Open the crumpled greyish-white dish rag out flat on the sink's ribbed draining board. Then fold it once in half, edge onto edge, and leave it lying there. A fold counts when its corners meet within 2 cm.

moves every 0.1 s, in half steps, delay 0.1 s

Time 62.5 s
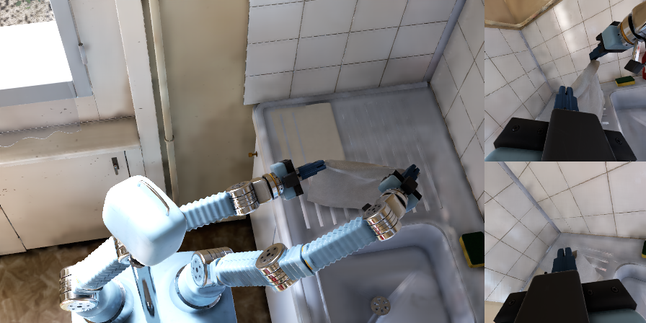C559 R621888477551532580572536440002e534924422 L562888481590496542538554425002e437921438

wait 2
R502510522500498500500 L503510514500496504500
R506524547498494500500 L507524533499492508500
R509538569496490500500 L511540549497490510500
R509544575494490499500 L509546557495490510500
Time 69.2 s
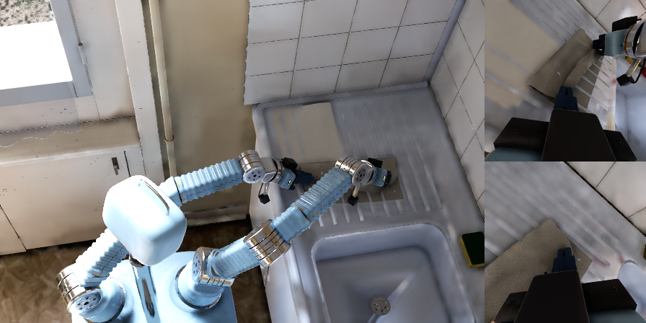C559 R622954507562572532574460446002e526916435 L563953505580558516542466416002e442934467

R500498496530500527500 L499502494529520509500
R500500498528500527500 L498502496529520511500
R500498498528500525500 L501502494529518511500
R498498498524500522500 L501502494527516509500
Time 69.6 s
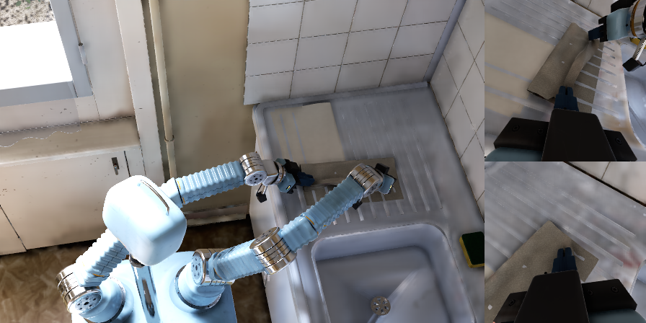C559 R622955507549574546579485441002e530919431 L563954504579559518531487406002e443934466

R498496498517500514500 L498500496518512506500
hold
hold
hold
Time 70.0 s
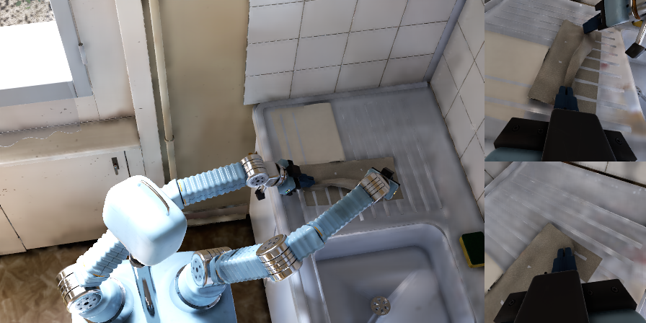C559 R622955507541573555580501440002e534922428 L564955504577561519523500403002e444935466

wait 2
R498498498 L498494504500504500528
L497492510500508500500
R498500498 L499492512500512498500
L499494510500514496500
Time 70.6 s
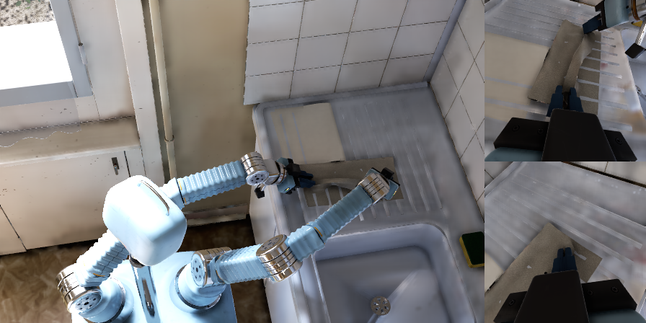C559 R622955507541573555580500440002e534922428 L564954505578561516520500402028e445937468

R498500498 L497500508500510496500
R498502498 L498506502500508498500
R498504498 L498508498
L498506498
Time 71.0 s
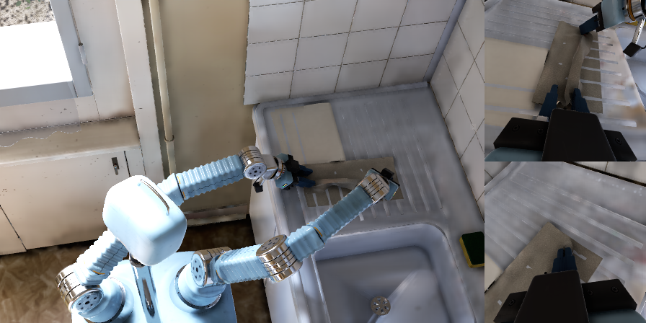C559 R622956507541573554580500440002e534922428 L564955506580559511514500401030e444938471

L498502498
R498498498
hold
hold
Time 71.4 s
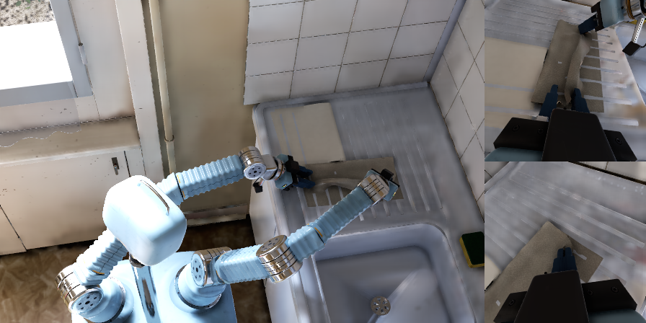C559 R622956507541573555580500440002e534922427 L564956506580559511513500401030e443938471

hold
R498498500 L498502498
R498500500
hold
R498500498
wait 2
R509500491498500498540 L499504490500500500540
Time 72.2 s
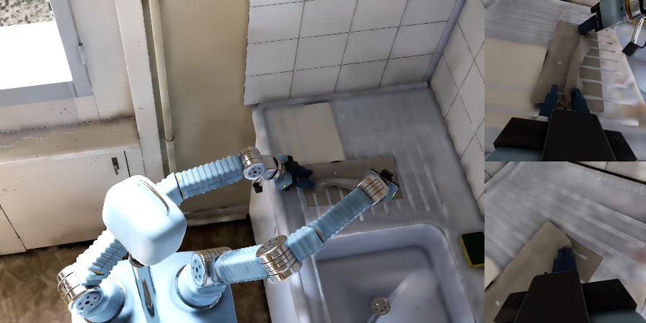C559 R622957507541573555580500440002e534922427 L564956506580559511513500401030e443938471

R520502484498500498540 L500504480500500500540
R522502480498500498540 L502504476500500502540
R518502484498500500529 L502504478500500502535
R511502489 L502504484
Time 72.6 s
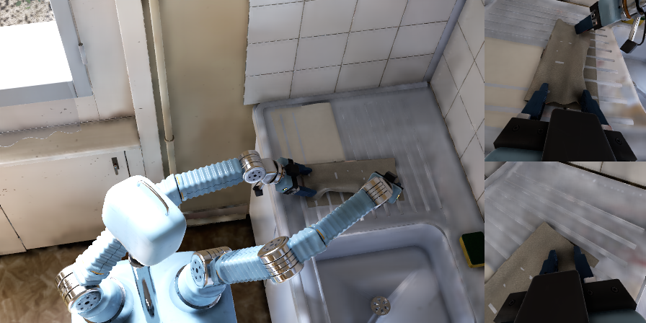C559 R625957504542573554580499440041e535923427 L564956503580558511513500401073e442936470

R507502493 L501504488
hold
hold
R500502498500500500500 L498504498
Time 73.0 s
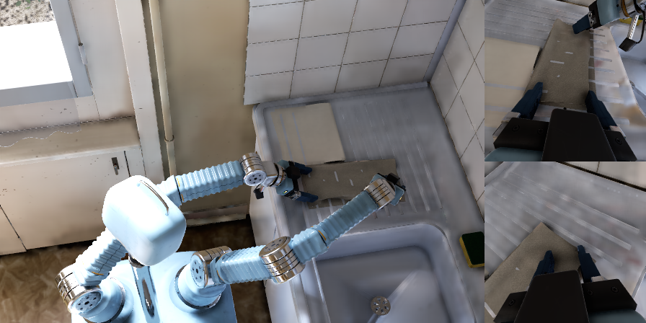C559 R627957503542573554580499440048e536923427 L564956501581558511514500401085e442935469

hold
hold
R500500498
R500494498
R498486498
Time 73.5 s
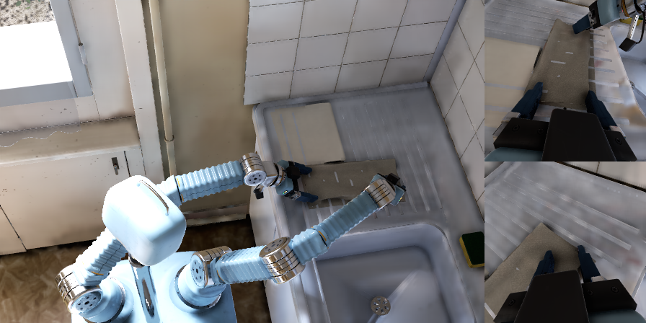C559 R627956503542573554580499440048e536923427 L564956501581558511514500401085e442935469

R498472500
R498462500
R498470500
hold
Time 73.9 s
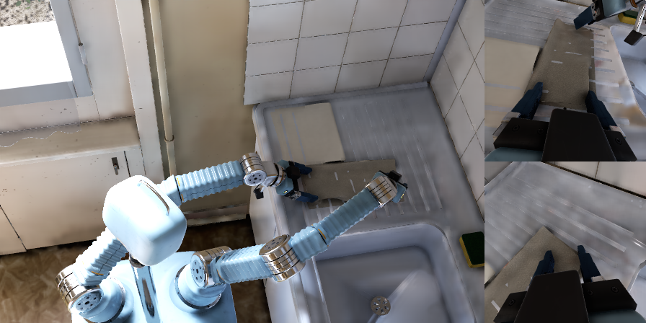C559 R627951503542573554580499440048e536923429 L564956501581558511514500401086e442935469

hold
hold
L498494498
L496482498
L488458497
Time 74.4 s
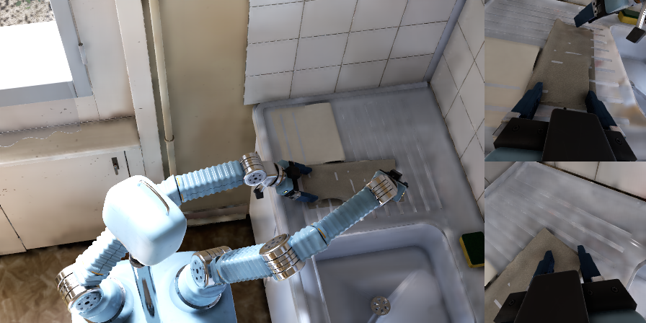C559 R627951503542573554580499440048e536923429 L564956501580559511513500401086e442935469

L478442494
L480452494
hold
hold
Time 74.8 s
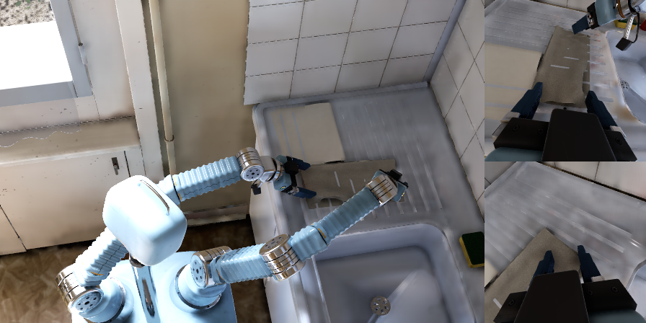C559 R627951503542573554580499440048e536923429 L561947501580559511513500401086e442934468

L498498500
hold
hold
R496470496500500500540 L478474500500500500508
R493440491500500500540 L458450500
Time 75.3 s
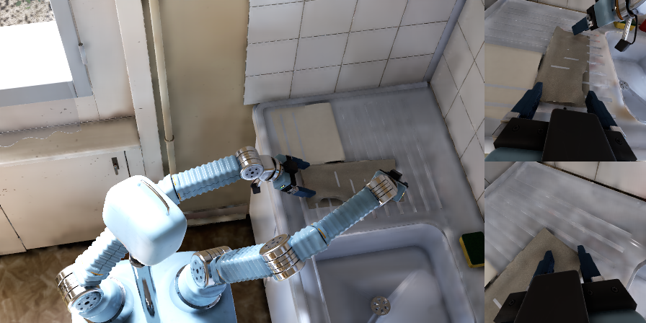C559 R627950503542573554580499440052e536923429 L561946501580559511513500401090e441933468

R489416487500500500540 L437430504500498500500
R488410479502502500527 L429430509500496502500
R489412471504508498500 L420436515499490506500
R487414463507512495500 L412444520499482510500
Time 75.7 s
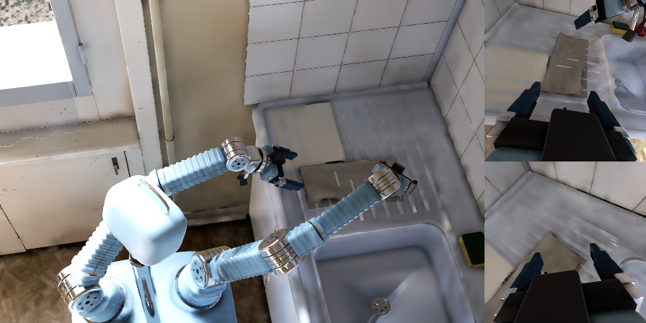C559 R626936500542573554579499439094e535922432 L549935502579560512515500401094e434927467

R486420458509514495500 L407450523497478512500
R486424456509514495500 L412454522497478510500
R490436461507512495500 L424462521497480510500
R491448471504510496500 L440470514499484508500
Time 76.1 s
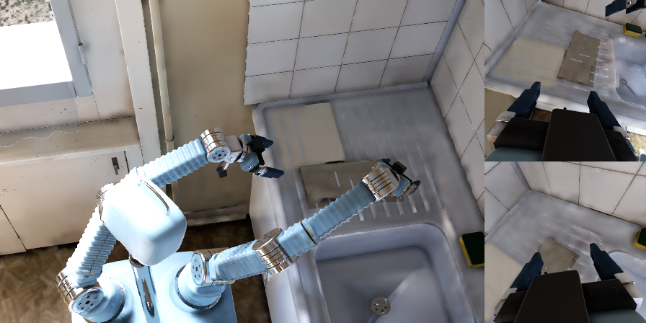C559 R623919491551568553573500431094e530919431 L530925507572565523530500405094e422919463

R494470483502506498500 L465482509
L486492503500496502500
hold
hold
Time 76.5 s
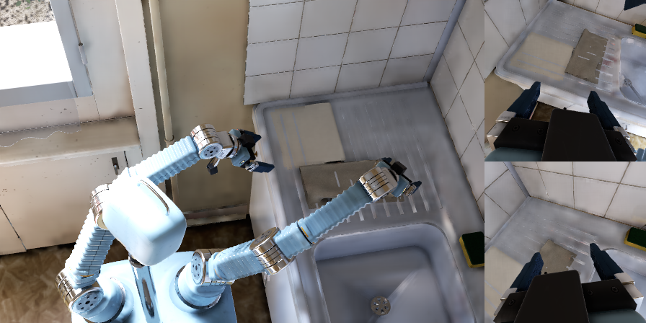C559 R622916489552567552571500429094e530919432 L526923509570567525534500406094e420918462

hold
hold
hold
hold
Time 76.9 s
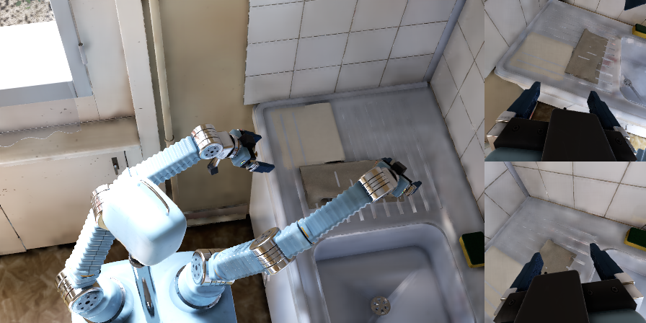C559 R623916489552567552571500429094e530919431 L526923509570567526535500406094e421918462

hold
hold
hold
hold
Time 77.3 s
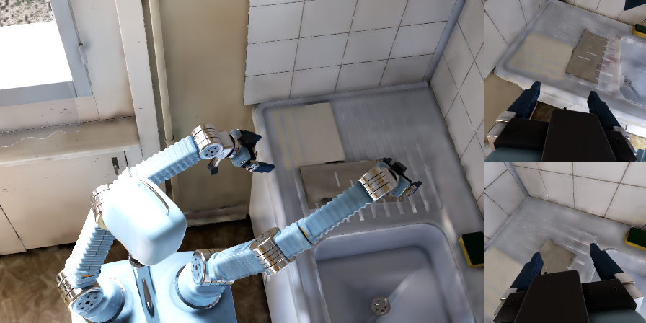C559 R623916489552567552571500429094e530919431 L526923509570567526535500406094e421918462

done
